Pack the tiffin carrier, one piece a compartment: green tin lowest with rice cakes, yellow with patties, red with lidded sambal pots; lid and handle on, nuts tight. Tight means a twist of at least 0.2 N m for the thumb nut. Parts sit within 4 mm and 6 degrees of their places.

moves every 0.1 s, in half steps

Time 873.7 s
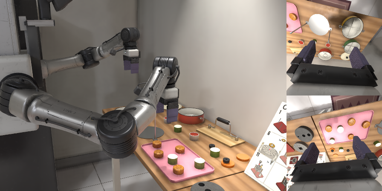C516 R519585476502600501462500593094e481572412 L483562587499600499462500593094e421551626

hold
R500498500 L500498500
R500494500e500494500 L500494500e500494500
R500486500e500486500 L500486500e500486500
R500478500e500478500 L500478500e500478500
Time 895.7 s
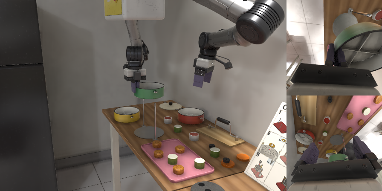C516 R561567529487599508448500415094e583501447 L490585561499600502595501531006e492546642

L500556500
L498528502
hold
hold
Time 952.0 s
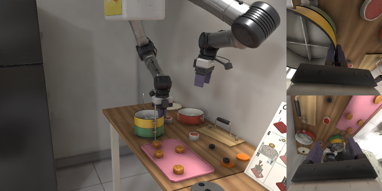C516 R561567528487599508448500415070e579504445 L523621571499600501595500531006e503543644

hold
hold
hold
hold
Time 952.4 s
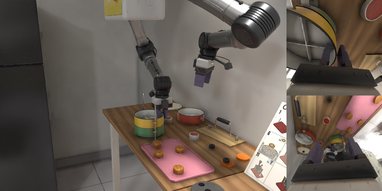C516 R561567528487599508448500415070e579504445 L523621571499600501595501531022e502543643

hold
hold
R485516492498498498488 L500478500
R470536482498498496500 L502454500
R451558470497496494500 L502434502
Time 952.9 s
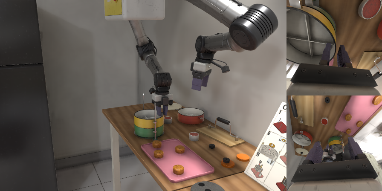C516 R557572525488599507449500414069e577505444 L523615571499600501595501531022e503542645

R444572461495496491500 L502424502
R440578459495494491500 L502412504
R442580461495494491500e468530496 L498406514500502500540e516478536
R447586468497494494500 L498414536498508500540
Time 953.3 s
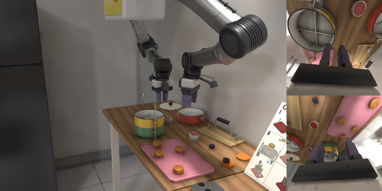C516 R545588517494600503452499412058e570511442 L523597573499600500595501530022e505539651

R453592474497496494500 L495426562496516500540
R458600477497498494500 L491442581496520500540
R466602478498498496500 L488450591494524497540
R478600481498498498500 L489458593494524499532
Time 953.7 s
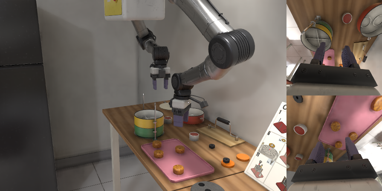C516 R537609512497600501454499411058e563520445 L522585589500600497599500516051e503528668

R489594489 L491460596494524499500
R496574498500500498500 L493462596494524499500
R498550498 L491462596494524499500
R498524500 L491462594494524501500e453406573
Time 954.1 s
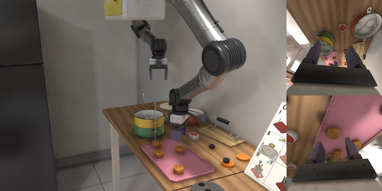C516 R536623512498600501454500411058e559526450 L520577608500600492600500499070e495512686

R500508498 L491460594494524501500
L494458592494524501500
L494460586494522501500
L494468568496518500500
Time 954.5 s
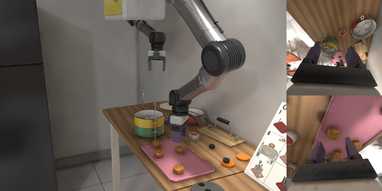C516 R536623512498600501454500411058e559527450 L519569627497599488598501483070e483493698

L497478548498512500500
L497490526498508500500
hold
L500500500500500500500
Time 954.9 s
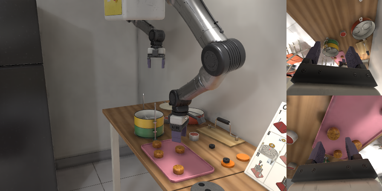C516 R536623512498600501454500411058e559527450 L518567631497599487597500478070e477487700

L500500498
hold
R500502500
R500518502
R498534502
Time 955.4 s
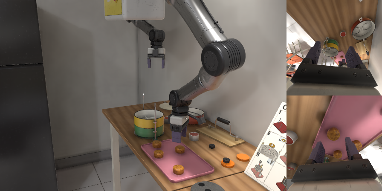C516 R536625512498600501454500411058e559527451 L518567631497599487598500478070e478487700

R498544502
R500546500
R500538500
R498528500
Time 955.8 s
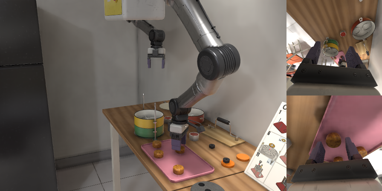C516 R536634512498600501454500411058e557531455 L518567631497599488598500478070e478487700

R498514500
hold
hold
R502500500500500500479
hold
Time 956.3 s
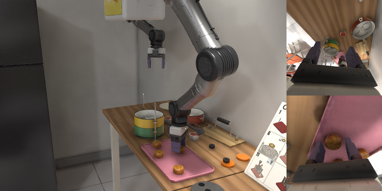C516 R536635512498600501454500411058e556532455 L518567631497599488598500478070e478487700

hold
hold
hold
hold
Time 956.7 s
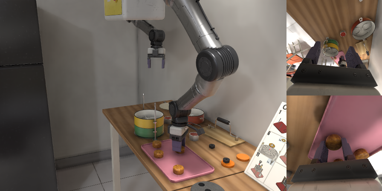C516 R536635512498600501454500411039e556532455 L518567631497599488598500478070e478487700

R498488500
R498466502500500500497
R495444509
R489430527
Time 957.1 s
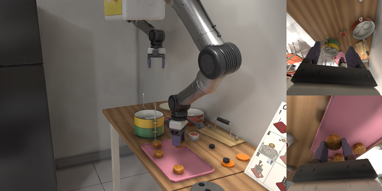C516 R535627513498600501454500411039e557530453 L518567631497599487598500478070e478487700

R484432534e514492500
R484446532
R490468519
hold
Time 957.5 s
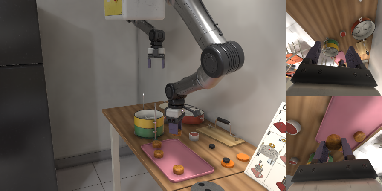C516 R533618519498600501454500411039e559529453 L518567631497599487598500478070e478487700

hold
R500500500
hold
R500484502
R502460504
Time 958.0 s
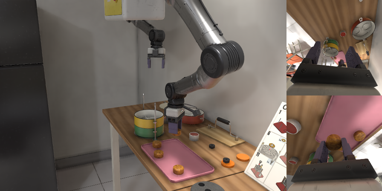C516 R532617519498600501454500411039e560529453 L518567631497599488598500478070e478487700

R496432514
R487412527
R476412550
R466424573
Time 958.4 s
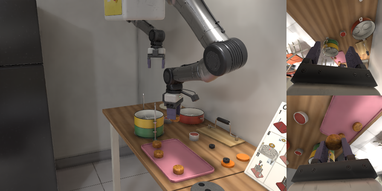C516 R530601524498600501454500411039e561527452 L518567631497599487598500478070e478487700

R458442590
R452458599
R452464601
R452464601
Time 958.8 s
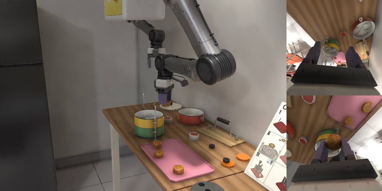C516 R522591544498600501454500411039e558539470 L518567631497599488598500478070e478487700

R455484594e476544604
R460520584
R473560559
R485588528
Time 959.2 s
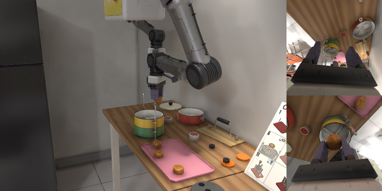C516 R514594561498600500454500411039e553546488 L518567631497599488598500478070e478487700

R497592506
R502574498
R502544498
R500518498
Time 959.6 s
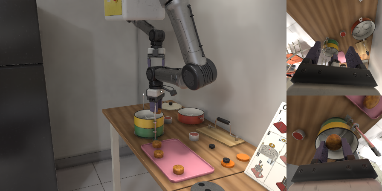C516 R513609562498600501454500411039e550547489 L518567631497599488598500478070e478487700

hold
hold
hold
R498518500
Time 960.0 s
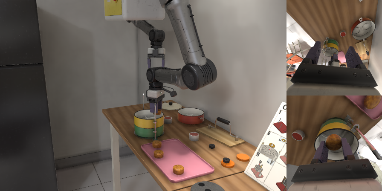C516 R514609562498600501454500411039e550547489 L518567631497599488598500478070e478487700

R496536500
R496546500
R498546502
R500540500
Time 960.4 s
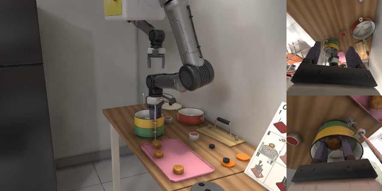C516 R513619562498600501454500411039e548548490 L518567631497599488598500478070e478487700

R500530500
R500516500
R500506500
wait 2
R500500500500500500507
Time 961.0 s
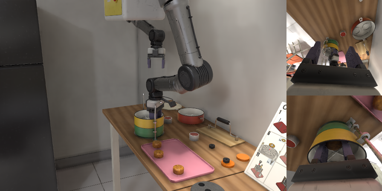C516 R513622562498600501454500411039e547549491 L518567631497599488598500478070e478487700

R500500500
hold
hold
hold
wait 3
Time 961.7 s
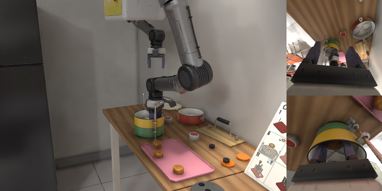C516 R513622562498600501454500411046e547549491 L518567631497599488598500478070e478487700

R502480500
R502458500
R502436498500504500500
R500424498500510500500
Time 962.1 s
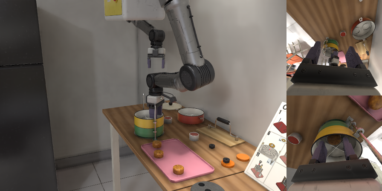C516 R513614562498600501453500412046e548548489 L518567631497599487598500478070e478487700

R500408500500514500500
R500396500498518500500
R499392492498524500500
R499402476500528500512
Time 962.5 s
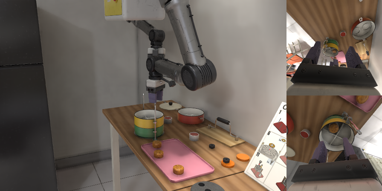C516 R513594561498600501442500418046e549547486 L518567631497599487598500478070e478487700

R500438444500530500500
R502478414498532500500
R502516398498528500500
R503542400500524500500e498460395
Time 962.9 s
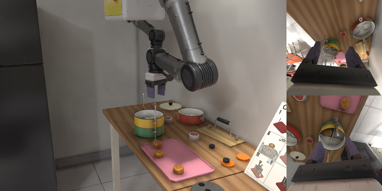C516 R513587546498600501427499432058e546544471 L518567631497599487598500478070e478487700

R504560408500520500500e500458407
R504570416500518500500
R500580430500516500500
R500590444500512500500
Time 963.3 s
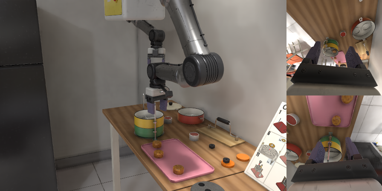C516 R514601528498600501418499442058e545536454 L518567631497599487598500478070e478487700

R502596462500508500500
R505594476
R503574488500502500500
R500552496
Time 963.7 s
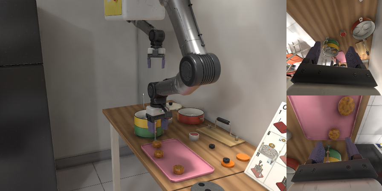C516 R514620523498600501416499446058e542537454 L518567631497599488598500478070e478487700

R500526500
hold
hold
hold
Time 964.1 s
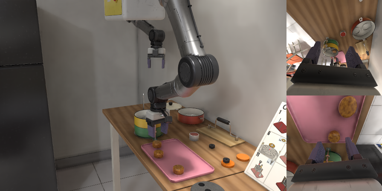C516 R514623523498600501416499446058e542538455 L518567631497599488598500478070e478487700

R500518502
R502536502
R500548502
R500548502
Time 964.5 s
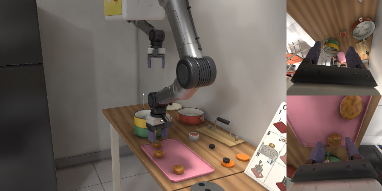C516 R514630523498600501416499446058e541540457 L518567631497599488598500478070e478487700

R500540502e498512520
R500528502e500508516
R500514500
hold
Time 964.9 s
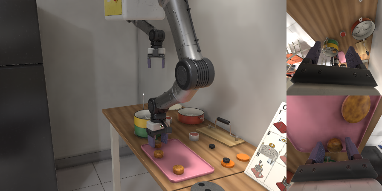C516 R514635523499600501416499446058e540541460 L518567631497599488598500478070e478487700

hold
R500500500500500500478
hold
hold
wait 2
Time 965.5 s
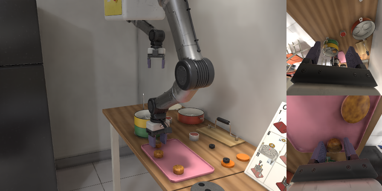C516 R514635523498600501416499446045e540541460 L518567631497599488598500478070e478487700

hold
R500496500
R500480500
R502458502500498500500
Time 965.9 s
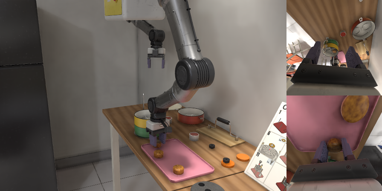C516 R514634523498600501416499446039e540541460 L518567631497599488598500478070e478487700

R499438510500494500500
R494428515500488500500
R490436519500488500500
R492456513500490500500
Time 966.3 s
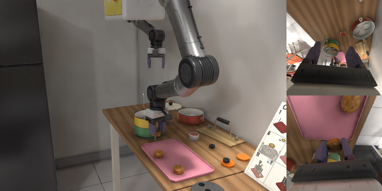C516 R513621526498600501420499440039e543539457 L518567631497599487598500478070e478487700

R495478507
hold
hold
R500500500
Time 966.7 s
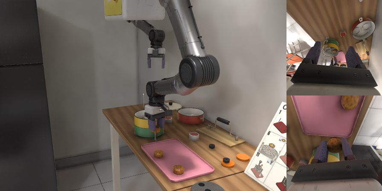C516 R513618527498600501421499439039e543539457 L518567631497599488598500478070e478487700

R500496500
R500476500
R500452500
R500424500
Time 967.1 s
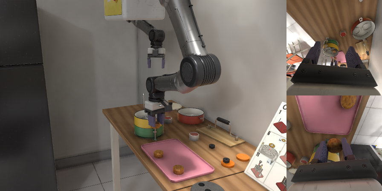C516 R513611527498600501421499439039e543538456 L518567631497599487598500478070e478487700

R500406502e516486486
R497398512500496500500
R493400525500492500500
R480416550500486500500
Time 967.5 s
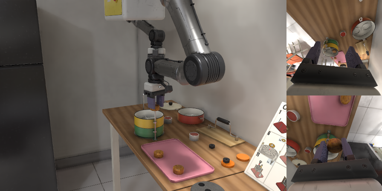C516 R512591530498600501423500436039e546536454 L518567631497599487598500478070e478487700

R467440575500478500500
R461474594500474500500
R460500602500472500500
R460520600498472500500
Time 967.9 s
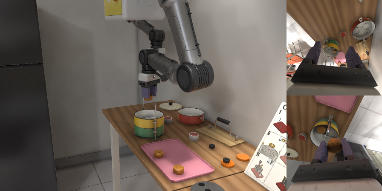C516 R504586549498600501436500423039e543546473 L518567631497599488598500478070e478487700

R463528598500472500500
R463536596500472500500
R466546589500474500500
R475566564500482500500
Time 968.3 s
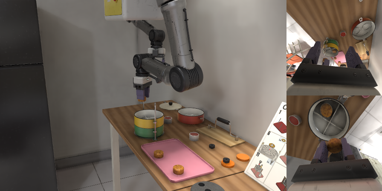C516 R497595568498600500452499412039e539551495 L518567631497599488598500478070e478487700

R486582535502490500500
R497574508
R500552500
R500526498
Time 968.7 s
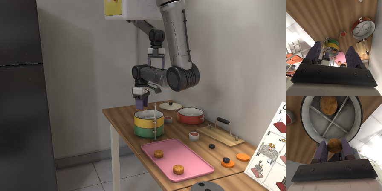C516 R496608571499600501455500411039e537552500 L518567631497599488598500478070e478487700

R500510498
hold
hold
R502512498
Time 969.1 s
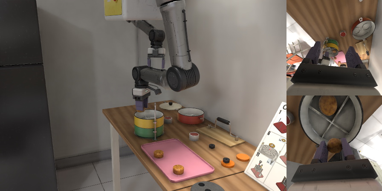C516 R496609571498600501454500411039e537552499 L518567631497599488598500478070e478487700

R502526498
R502538498
R500540500
R500536500
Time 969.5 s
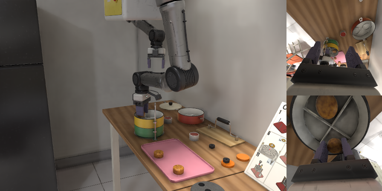C516 R496617570498600501454500411039e536552500 L518567631497599488598500478070e478487700

R500532500
R500526500
R498520500
R498512500
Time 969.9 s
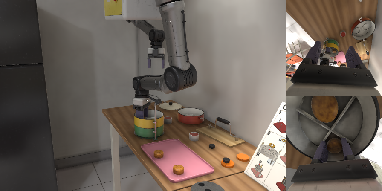C516 R496622570499600501454500411039e535552501 L518567631497599488598500478070e478487700

Re505500507
hold
hold
R500500500500500500507
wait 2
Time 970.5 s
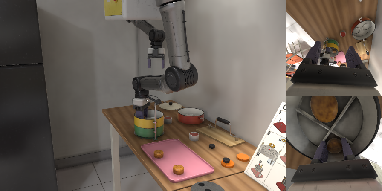C516 R496622570498600501454500411039e535552501 L518567631497599488598500478070e478487700

hold
hold
hold
hold
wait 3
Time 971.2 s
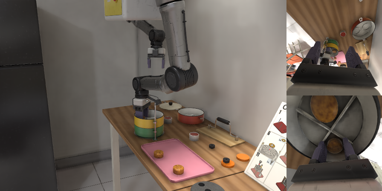C516 R496622570498600501454500411046e535552501 L518567631497599488598500478070e478487700

R500480500
R500458500
R500436498
R502422496
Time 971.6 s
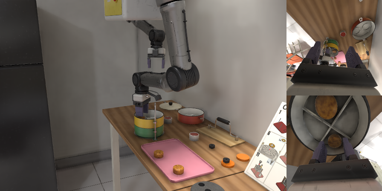C516 R496614570498600501454500411046e537552500 L518567631497599487598500478070e478487700

R500406496
R501398490498504500512
R506406468498512500500
R515424439500520500500
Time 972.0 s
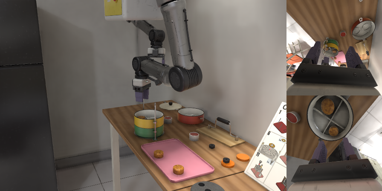C516 R497595568498600501451500413046e539551496 L518567631497599488598500478070e478487700

R524456412500528500500
R528482398498532500500
R528498395498536500500
R528500393500536500500
